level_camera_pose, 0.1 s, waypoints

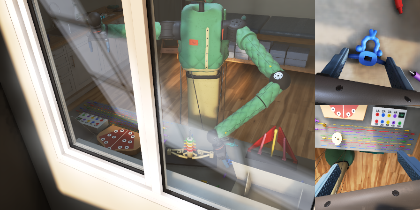R -434 707 1863, 0 100 0, -98 0 22, 110. L 341 1300 1372, 40 91 -6, -16 0 -99, 71. Base. Camera 2097, -4 53 85, 100 7 0
R391677716500600500402500522110 L585825593540591494484500401071 B500500500

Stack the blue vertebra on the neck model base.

R392677716500600500402500522110 L585817593540591493484499401062
